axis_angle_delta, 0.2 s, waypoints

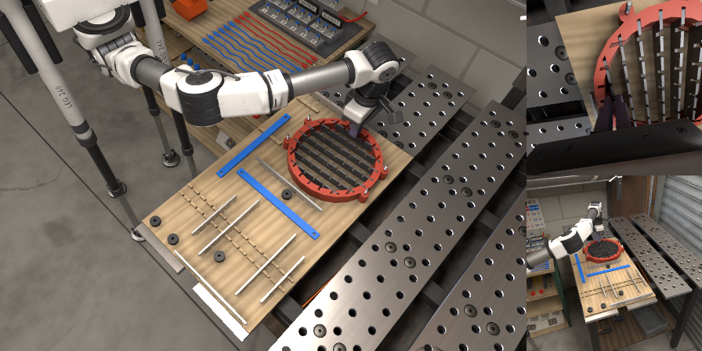R 724 388 58, 0 0 -100, 22 -98 0, 7. Base. Camera 1077 -176 859, -41 32 -85, 60 80 1

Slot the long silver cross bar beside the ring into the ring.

position: -1.8 0.7 3.5; rotation: 0.61 -0.25 0.75 0.2; gripper: 0.8
